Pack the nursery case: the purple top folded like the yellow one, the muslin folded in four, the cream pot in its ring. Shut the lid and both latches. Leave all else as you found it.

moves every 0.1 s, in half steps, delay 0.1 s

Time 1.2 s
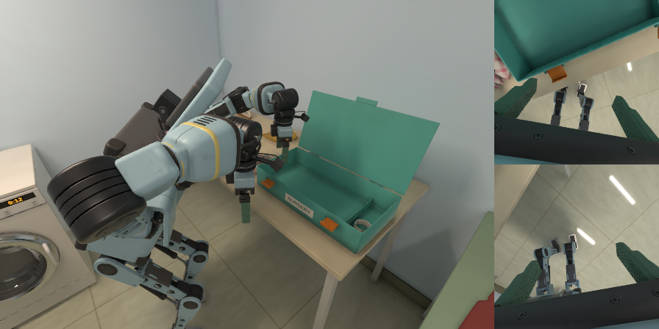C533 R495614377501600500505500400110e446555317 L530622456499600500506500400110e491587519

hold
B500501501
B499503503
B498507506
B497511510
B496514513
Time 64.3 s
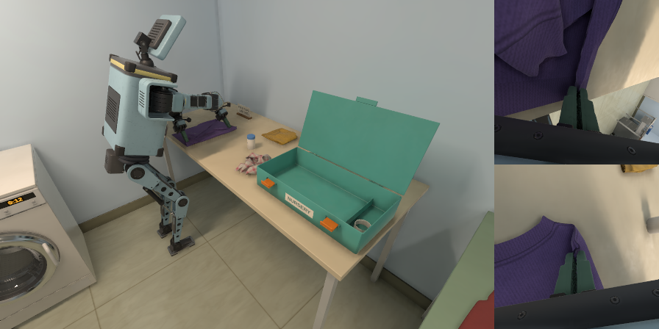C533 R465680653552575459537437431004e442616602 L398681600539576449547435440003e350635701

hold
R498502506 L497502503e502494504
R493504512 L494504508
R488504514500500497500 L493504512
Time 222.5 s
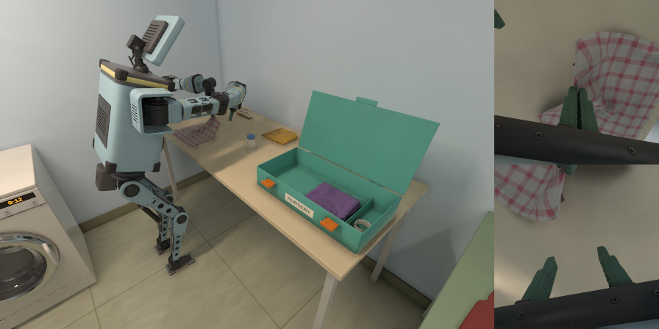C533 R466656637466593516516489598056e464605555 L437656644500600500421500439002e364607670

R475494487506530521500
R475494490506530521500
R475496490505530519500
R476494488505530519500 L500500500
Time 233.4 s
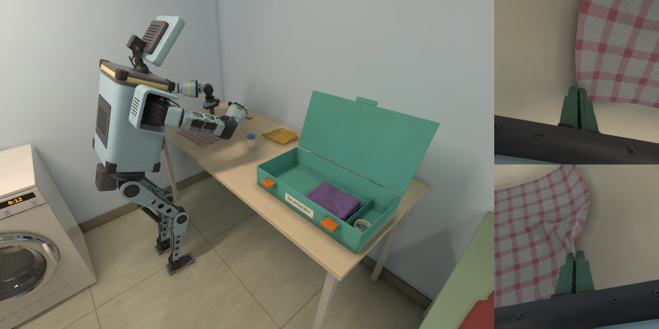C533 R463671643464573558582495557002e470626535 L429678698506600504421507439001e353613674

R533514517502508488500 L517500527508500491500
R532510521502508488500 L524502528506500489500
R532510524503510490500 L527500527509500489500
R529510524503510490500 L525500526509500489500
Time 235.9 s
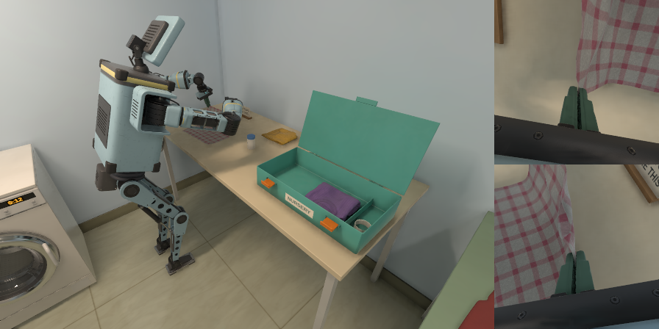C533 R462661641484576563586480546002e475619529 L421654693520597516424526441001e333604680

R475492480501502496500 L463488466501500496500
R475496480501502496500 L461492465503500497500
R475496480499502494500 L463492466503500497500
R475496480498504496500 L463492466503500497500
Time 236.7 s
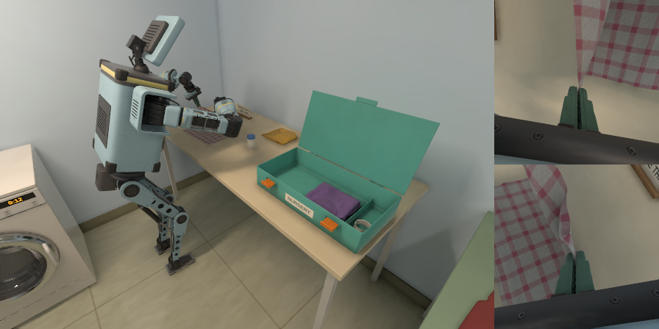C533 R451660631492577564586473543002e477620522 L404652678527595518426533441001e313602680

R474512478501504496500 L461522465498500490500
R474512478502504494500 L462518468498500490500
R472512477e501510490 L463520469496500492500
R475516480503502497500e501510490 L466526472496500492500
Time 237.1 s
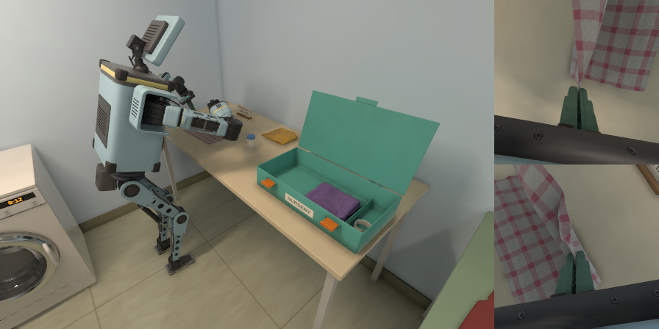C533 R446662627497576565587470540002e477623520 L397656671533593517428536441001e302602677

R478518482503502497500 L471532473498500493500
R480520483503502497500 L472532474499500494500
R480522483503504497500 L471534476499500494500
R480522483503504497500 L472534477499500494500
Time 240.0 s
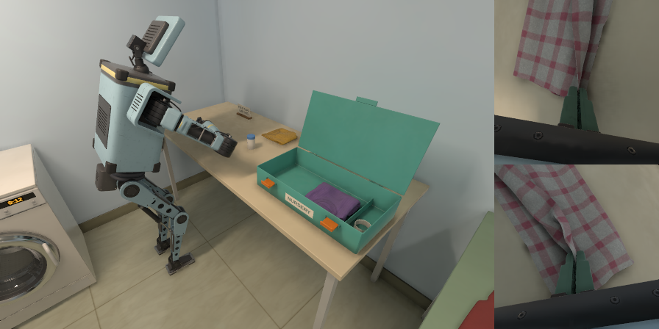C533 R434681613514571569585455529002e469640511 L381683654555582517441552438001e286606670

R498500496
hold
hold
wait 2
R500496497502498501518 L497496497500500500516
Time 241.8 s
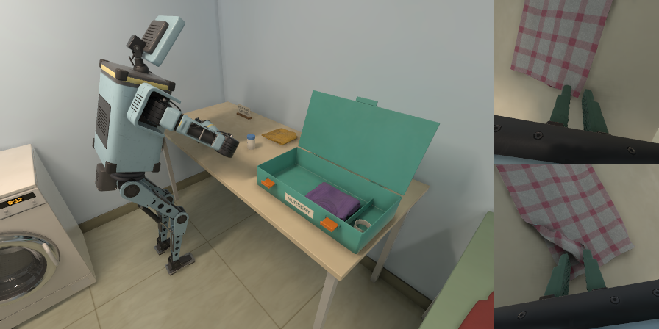C533 R432680602512577563584458535020e473637506 L376679651550585513438546437017e283601669

R494488464475492502500 L490474499495504519500
R494486466475492502500 L493472499495504519500
R500476482476494501500 L501468506496504520500
R507466495477496502500 L510466513496504517500
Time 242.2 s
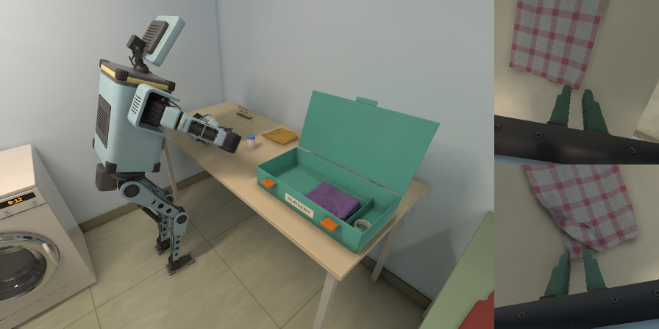C533 R431676595508587548582467547020e476630509 L375673652537592509430535438017e284600670

R510462503477496502500 L513466516494502516500
R510462503477496502500 L513464516496502517500
R510460503477496502500 L513462516496502517500
R512460502477496502500 L513462516496502517500e537494518
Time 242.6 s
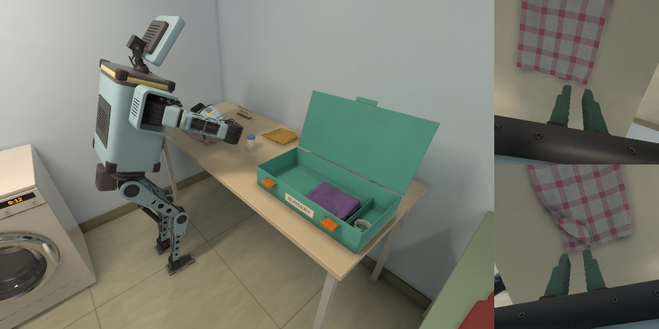C533 R434666595505595531581478555020e478622517 L378664656524597505424521438017e290601673

R512460502477496502500 L513464516496502517500e537494518
R509462502479496503500 L513466516496502515500e535500514
R504476501487498503500 L508480509498500509500
L503494503500500503500
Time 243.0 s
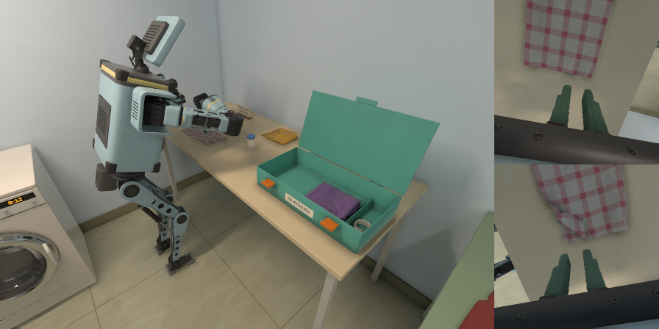C533 R435660596502598520580487559020e479616523 L380658658515599502422513438017e297600676

L500500500
hold
R499502502500502500522 L502500501500502500524
R491502511499514502500 L509502505499514502500
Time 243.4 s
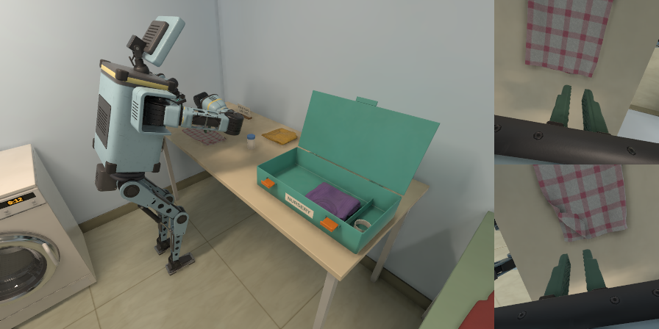C533 R435660596502598519580487558027e479616523 L380658658515599502422513439020e298600676

R483502517497526503500e487500531 L517504511499528504500
R479504522496532505500 L520504517498534506500
R478504523496534505500 L521504515498534506500
R476504522495534506500 L520504514498534506500
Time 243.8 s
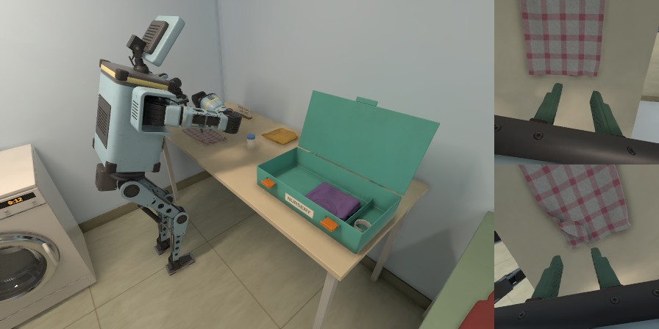C533 R430661601503599516593491536042e476618531 L385659662510599497408508462041e303602678

R478502521496532505500 L521504515498534506500
R478504521496532505500 L521504515498534506500
R476504522496534505500 L520504514499534504500
R476504522496534505500 L520504514499534504500
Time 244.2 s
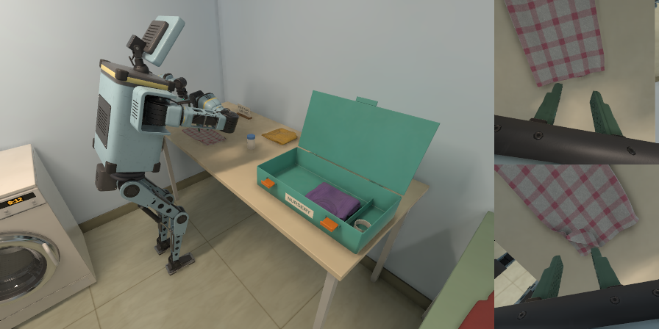C533 R426661605503599512599495515042e471620538 L389660664506600493401505484041e310603679

R478504521496532505500 L521504515498534506500
R478504521496532505500 L521504515498534506500
R478504521496534505500 L518504515499534504500
R478504523500534503500 L517506514500534503500
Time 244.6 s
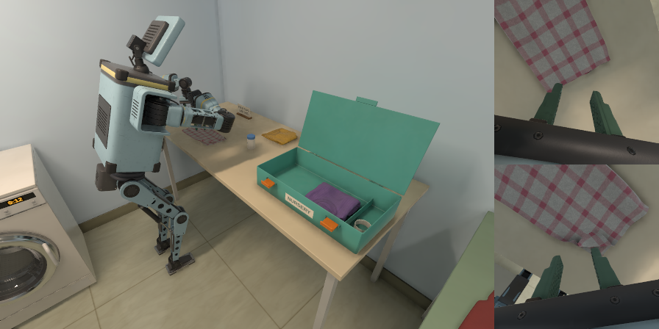C533 R421662609502600508599499489042e465623544 L394661668500600491401501510041e317605680

R479504522503532500500 L517508511499534502500
R479506522501532498500 L518508510499534502500
R479506522501534498500e477500525 L518508510499534502500
R481506523503534500500e484488526 L518508513499534502500
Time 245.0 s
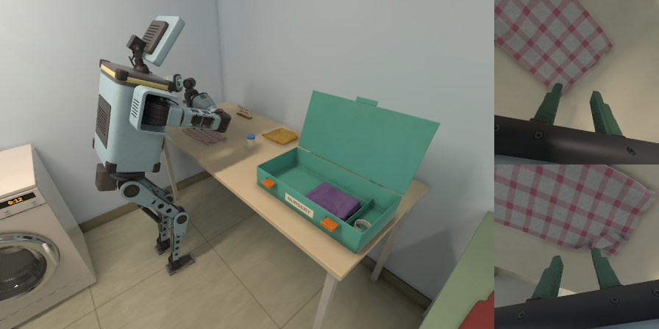C533 R416663614504600509593499464042e460624550 L397662670496599490407499536041e323606680

R481506523504534498500e487482525 L518510513499534502500
R479506522503534497500e481492526 L517510511499534502500
R479504522501534498500e475502524 L517508511498534499500
R481506520503532500500e472508521 L515510510497534500500
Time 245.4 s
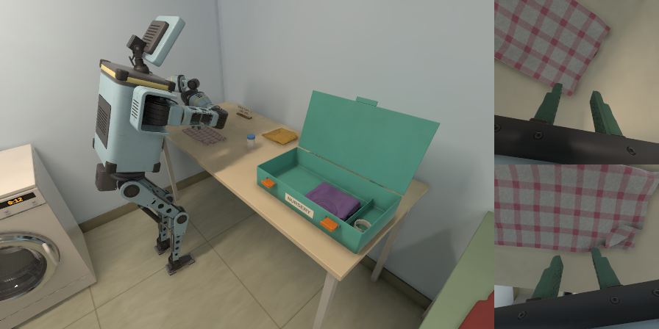C533 R411665620508599509579499438042e456622556 L402665673492599490422500562041e329607680

R481506523503532500500e471506520 L517508511499532502500
R479506522501534498500e469504521 L518508513499532502500
R481506520501532498500e476496522 L517508511499532502500
R488504511501520498500e488494514 L508506506500520500500
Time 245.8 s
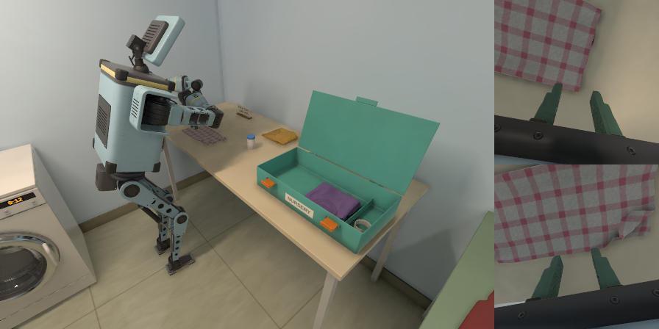C533 R407666624511599508563499423042e450623561 L405666675489599491437500578041e334608679

L503500503
R500498500
hold
hold
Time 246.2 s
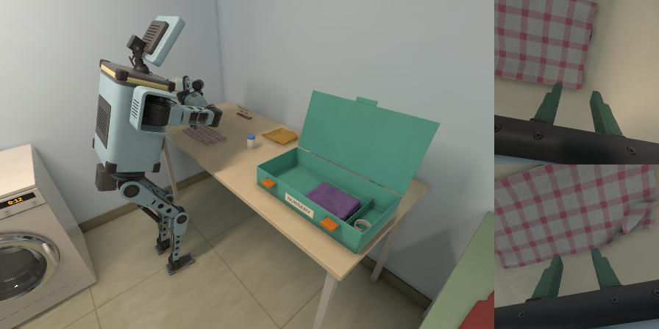C533 R407666625512599508561499421042e449622561 L405666676489599492439500579041e335608679

L501502498
L501502496 B500502500
L504500493 B500504500
L505500494 B500505500
L506500492 B500507500
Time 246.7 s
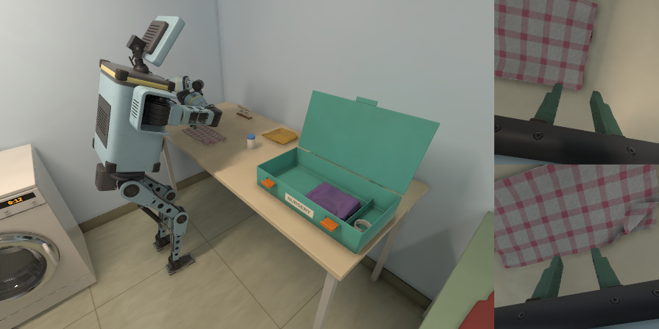C533 R406666626512599508561499421042e448622562 L405667676489599492439500579041e334608680

L510500488 B500508500
L512500486 B500509499
L510500485 B500510499
L513500482e514496499 B500511500
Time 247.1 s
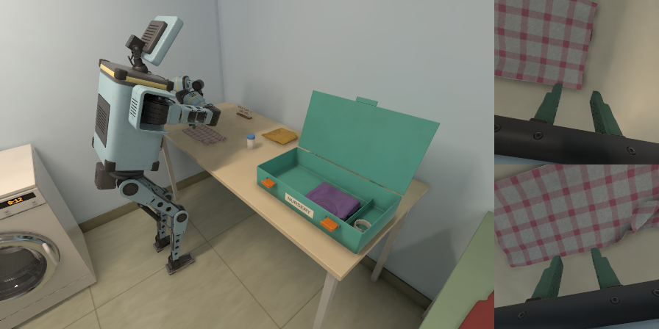C533 R403666629512599508561499421042e446622565 L405667675489599492439500579041e335608683

L514500480 B500512500
L517500480 B500514499
L517500480 B500515499
L516500477 B500515500
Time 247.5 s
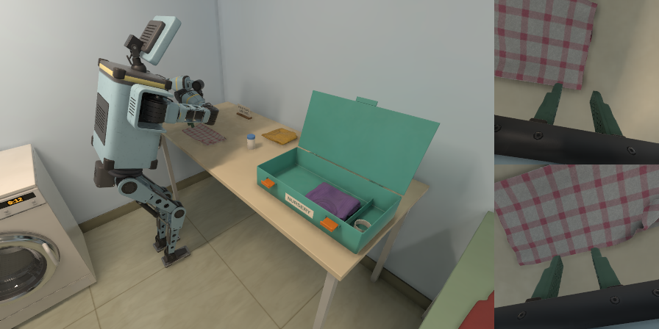C533 R400666633512599508561499421042e442622570 L405667676489599492439500579041e335608687

L518500476 B500515500
R500500500 L518500476 B500516499
L518500476 B500516499
L518500476 B501516499
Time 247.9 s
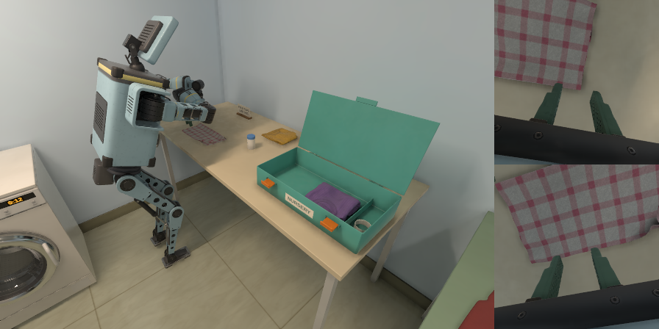C533 R396666639512599508561499421042e438622575 L405667676489599492439500579041e335609691

L519500474 B501516500
L520500475500498500500 B500516500
L519500474 B500516499
L518500476 B500516499
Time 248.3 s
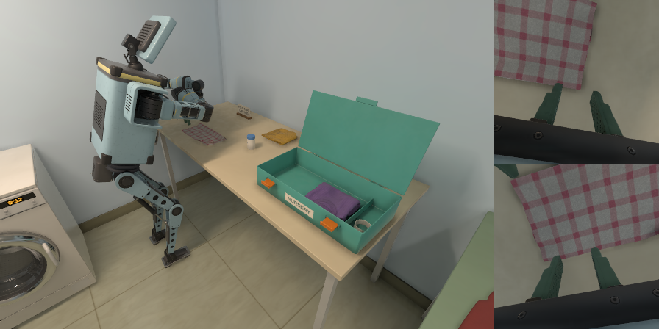C533 R392666644512599508561499420042e434622581 L405667675489599492439500579041e336610695

L518500478 B500516499
L517500480 B500515500
L515500479 B500514500
L515500479 B500513500
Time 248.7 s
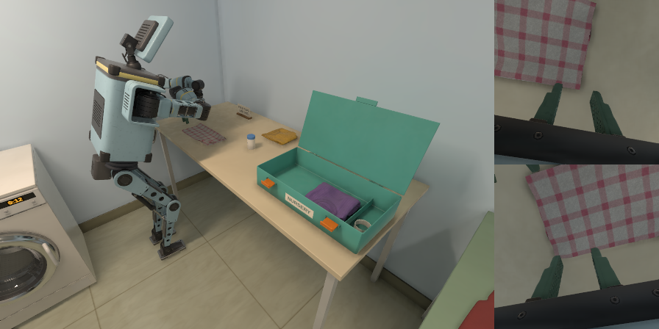C533 R388666650512599508561499420042e430622586 L405667676489599492439500579041e336611699

L514500480e516494493 B500512499
L513500482 B500511499
L513498485 B500510500
L509502486 B500509500
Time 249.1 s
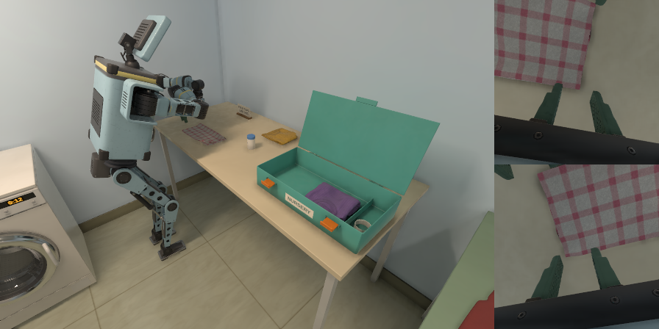C533 R385666654512599508560499420042e427622590 L405667676489599492439500579041e337610701

L509500489 B500507500
L508500491 B500506499
L506500492 B500505500
L504500495
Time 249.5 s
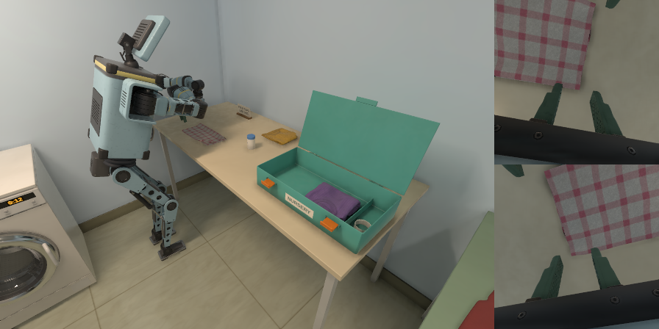C533 R383666656512599508560499420042e425622592 L405667676489599492439500579041e337610702

L501500498 B500501500
hold
hold
hold
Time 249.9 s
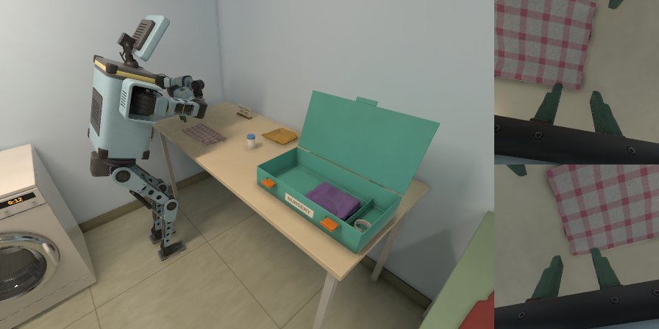C533 R383666656512599508560499420042e425622592 L405667676489599492439500579041e337611702

R497522497494498498500 L501522498497496495500
R494544492488494498500 L504546498495492488500
R492554491486494498500 L503556500493492486500
R495552491487494497500 L504552498493492486500
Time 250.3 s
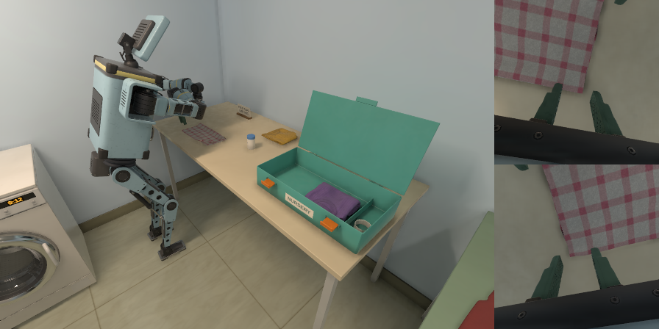C533 R382674655513599501563493422042e422625593 L405675675496599488436507576041e334615703

R497552495490496497500 L503552500495494491500
R498548499 L501546498497498495500
R500528500498500499500 L500528500
R500508500
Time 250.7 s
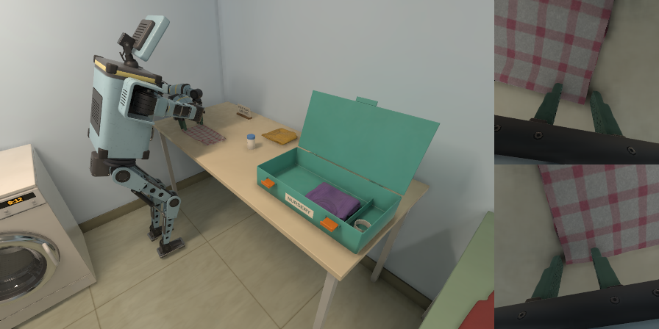C533 R382683654514599496564488424042e418628593 L406684675501599485434512575041e331620702

hold
hold
L500502500
R501504498 L500504500
R503506500 L500508497
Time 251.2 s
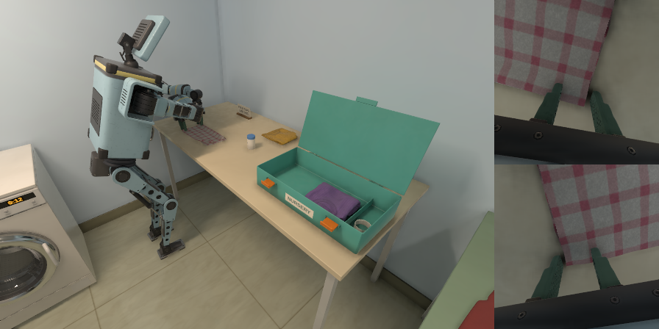C533 R382684654514599496564488424042e418628593 L406684675501599485434512575041e331621702

R502508501 L500508497
R500508500 L500508500
hold
hold
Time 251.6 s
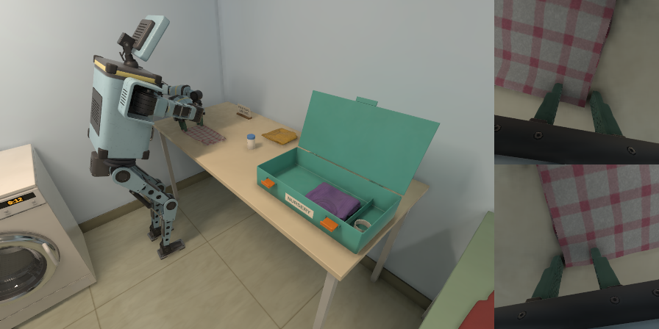C533 R382684654514599497564488424042e418628593 L406685675501599485434512575041e331621702

R500508500498500499460 L502504501500500500460
R500508500498500499460 L502504501498500499460
R501508498498500499460 L501504498498500499464
hold
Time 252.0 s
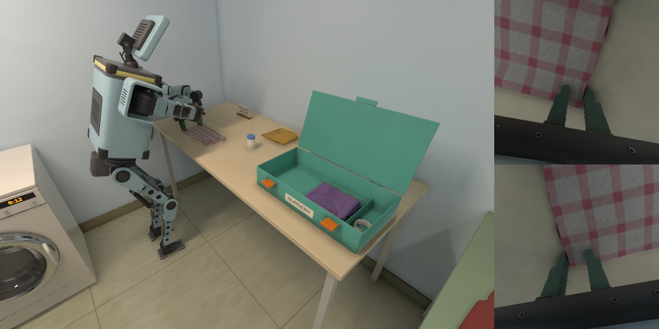C533 R381685655514599497564488424012e418629593 L405686675501599485434512574007e331621702

L503502497
L500506500
R503510500
L499508502
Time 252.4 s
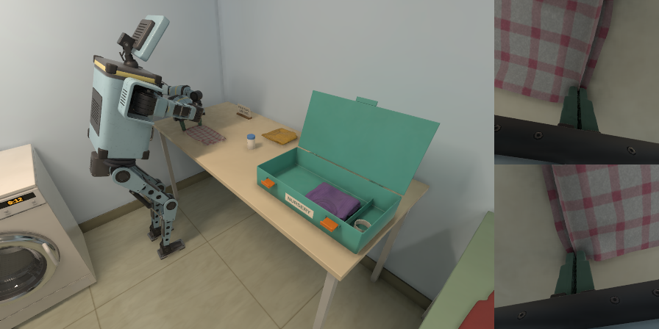C533 R382684654515599497564488424003e418628593 L406686675502599485434513574002e331621702

R503508500
L500510500
hold
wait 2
R503500500503500503500 L502498501502502504500
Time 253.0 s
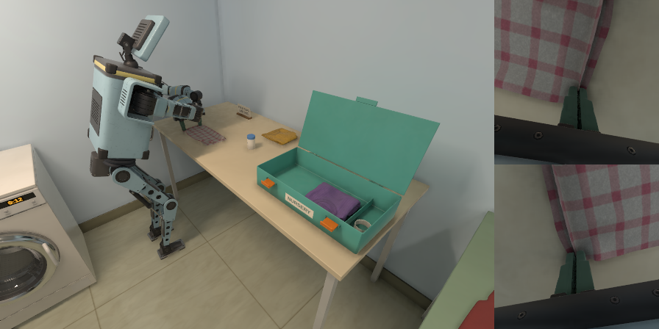C533 R382684654515599496564487424002e418628593 L406686675502599485434512574002e331621702

R503490497505500504500 L502486501502502507500
R503486497506500505500 L502476501505500507500
R501480496507500504500 L503472500505500507500
R501474493506498502500 L504470495503502505500
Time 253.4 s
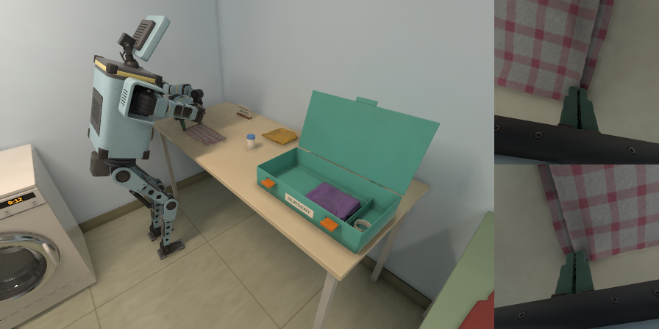C533 R382681653512599501564493424002e422628591 L406682675497599488435507575002e334619701

R506470489505498504500 L509468492505502504500
R509468489503500505500 L510468491505500504500
R509468489503500505500 L509468489505500504500
R506468489503500505500 L509468489505500504500
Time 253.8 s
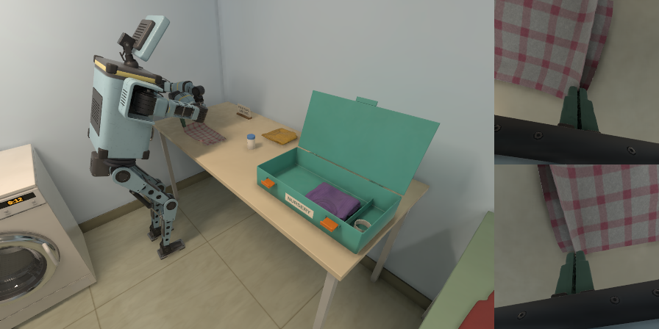C533 R384673651509599505565498424002e426627588 L408674672493599491435502576001e338616700

R506470489505500504500 L508470491505500504500
R505482494 L505482497
L503494497502500501500
L500500500
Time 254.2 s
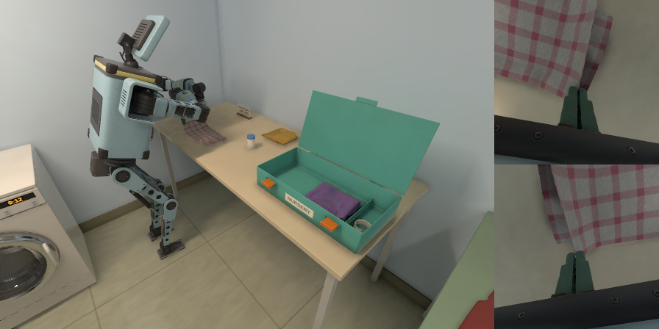C533 R385669650508599507565500424002e429626586 L409670671492599493435500576001e341614700

R498502499
hold
R498502499 L500502500
R496512505497500500500 L496512505498500499500
R492522509496500499500 L491522511498500496500
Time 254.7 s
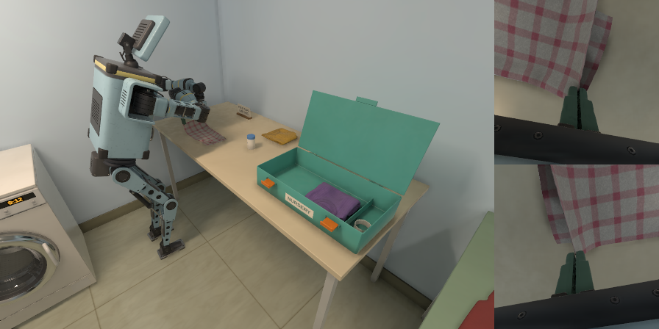C533 R385670650508599507565500424002e428626587 L409671671492599493435500576001e340614700

R491526511496500499500 L490526512498500496500
R493524512496500499500 L488526511498500496500
R494524511497500497500 L490526509498500496500
R494526511495500496500e483498514 L490528509497500495500
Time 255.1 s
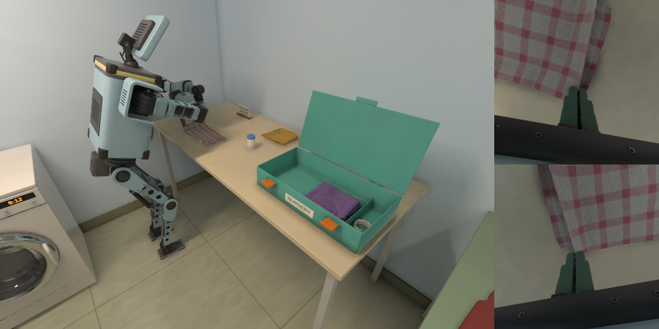C533 R383676652509600503565496424002e424628589 L406677674495600491435504576001e335617701

R491530514493500499500 L490534509
R493532515490500502500 L489536507497500497500
R495522509 L493524505
hold
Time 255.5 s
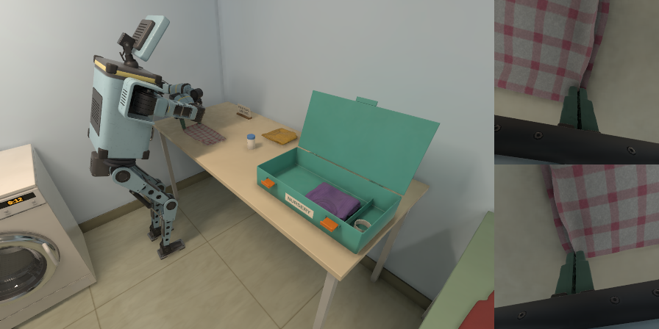C533 R382682655509600497565492424002e419628592 L404683675497599489435507576001e332620702

hold
hold
hold
hold
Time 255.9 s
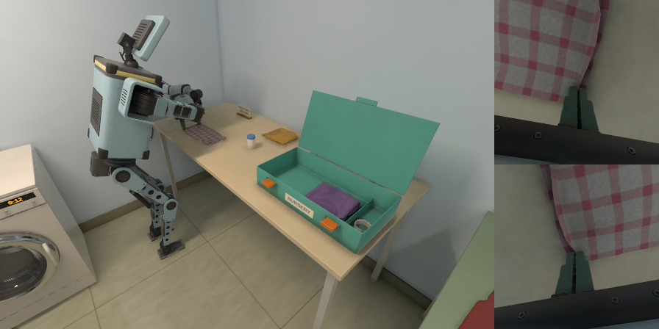C533 R382682655509600497565492424002e419628592 L404684676498599489435507576001e332620702

R506500505499506502500
R511500509499512504500
R508500506
hold
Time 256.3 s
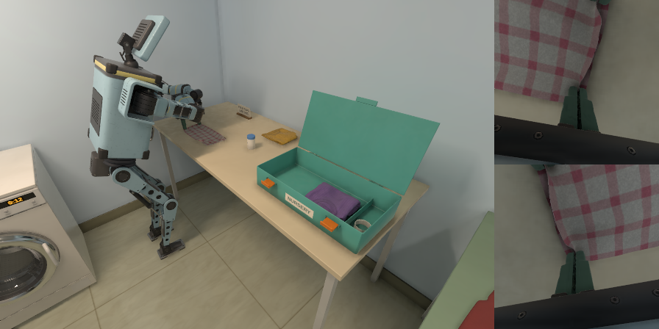C533 R383682656507600496561493421002e419628592 L404684675497599489435507576001e332620702

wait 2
R505500497500502500540
R508498494501502498540
R505498494501500498540
R500500497500500500528
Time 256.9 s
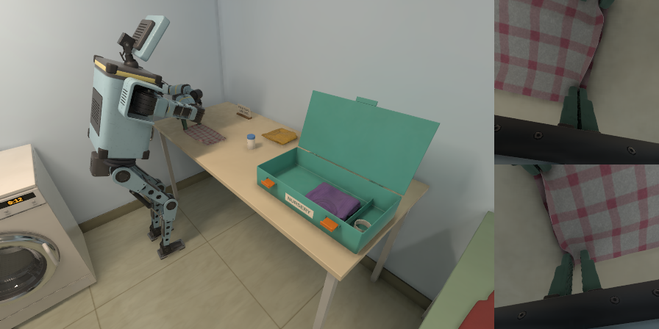C533 R384682655507600497560493421028e421629591 L404684675498599489435507576001e332620702

hold
R500500500
hold
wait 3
R500508500500498500500
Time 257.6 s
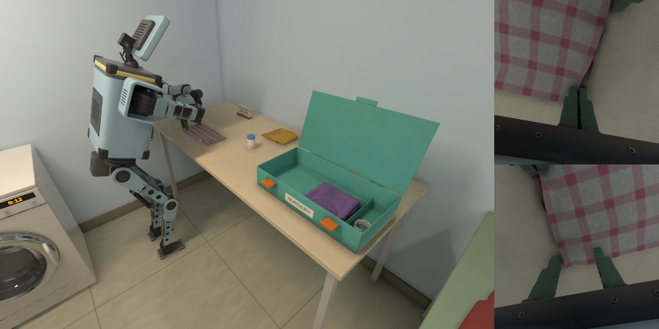C533 R384682655507600497560493421048e421629591 L404684675498599489435507576001e332620702

R500512500
R500508500
R500502500
hold
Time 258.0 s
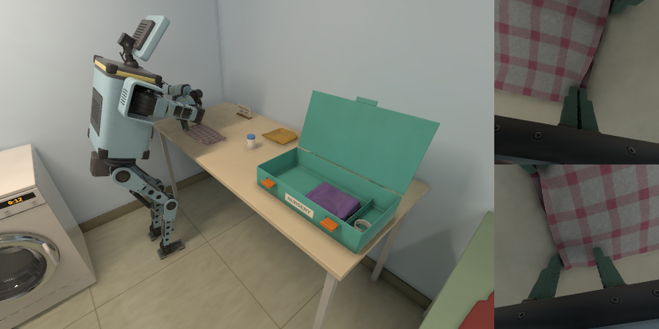C533 R384683655507600497561493421048e420629591 L404684675497599489435507576001e332620702

hold
R500502500
R500506500
R500508500
R500506500
R500506500
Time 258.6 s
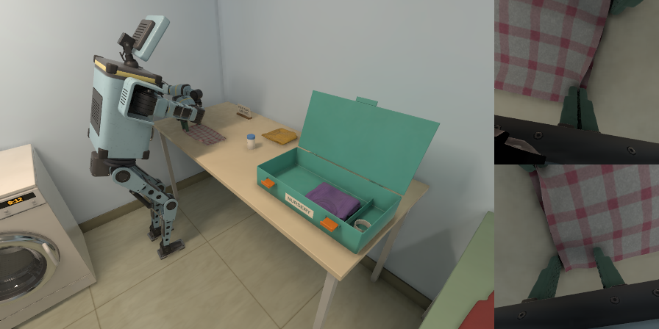C533 R384685655507600497561493421048e420630591 L404683675498599489435507576001e332620702

R501508498
hold
hold
L500500500
hold
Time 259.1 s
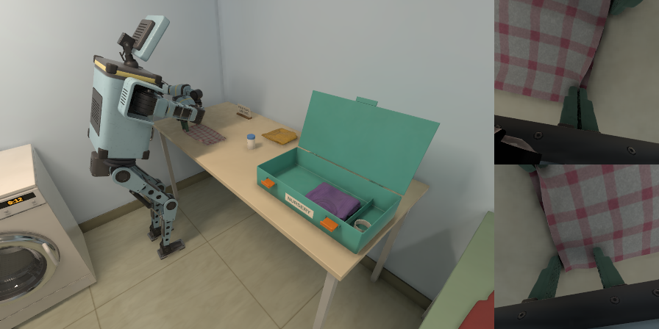C533 R384685655507600498561494421048e420630590 L404684675497599489435507576001e332620702

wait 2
R501508498502500501500
R500508500503500503500
hold
R501506498500500500500
